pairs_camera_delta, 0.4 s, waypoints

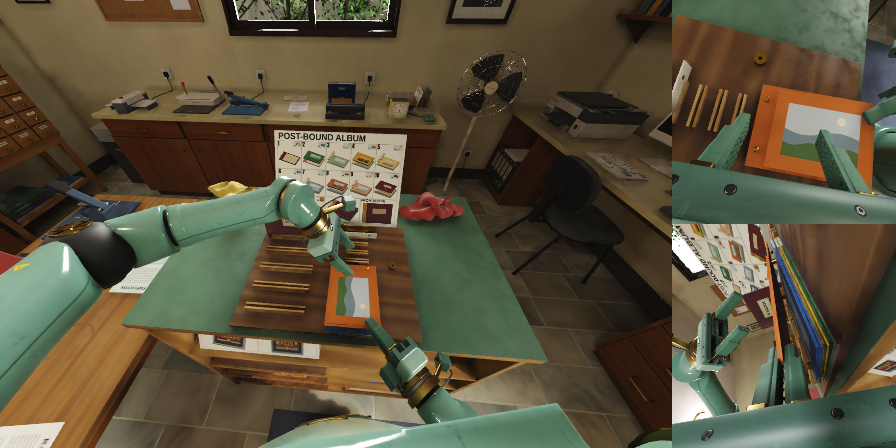R 78 223 494, -55 -53 64, -2 78 63, 4. L 30 81 545, 56 62 56, -8 71 -70, 70. Base. Head -7 46. Camera 570, 0 -70 -72

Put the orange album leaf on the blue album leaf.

R: position x=+0 y=+1 z=+1 rotation rx=-0.8 ry=+0.3 rz=-0.4 grip=-4 | L: position x=+0 y=+0 z=+0 rotation rx=-0.3 ry=+0.3 rz=-0.4 | base forward=+0 left=+0 turn_left=+0.0 | head pan=+0.0 tilt=+0.1
